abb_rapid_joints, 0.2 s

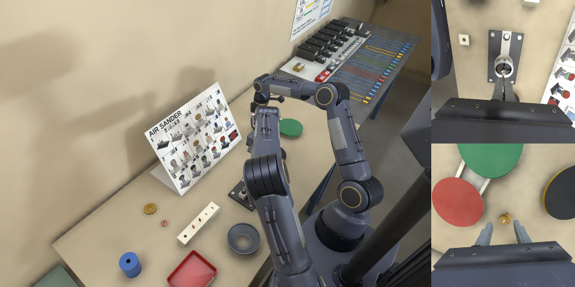R joints 18 44 3 60 -23 72 -50, 579 -405 62, 0 0 -100, -65 76 0, 46. L joints -40 47 14 75 -23 76 -30, 405 -135 150, 0 -1 -100, 100 1 0, 2. Torso joints 480. Base. Camera 89 508 969, 44 -54 -72, -77 -63 -1
T_ROB_R: MoveAbsJ [18.1,44.2,3.2,59.6,-22.8,71.7,-49.9], vmax, fine, tool0;
T_ROB_R: g_MoveTo 46.2;
T_ROB_L: MoveAbsJ [-39.7,47.5,14.1,75.1,-23.4,75.6,-29.6], vmax, fine, tool0;
T_ROB_L: g_MoveTo 2.1;
Set_torso [480.1];
Set_base [0.0,0.0,0.0];

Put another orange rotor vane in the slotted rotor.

T_ROB_L: MoveAbsJ [-39.5,47.6,14.0,75.9,-23.6,74.5,-29.4], vmax, fine, tool0;
T_ROB_L: g_MoveTo 0.3;
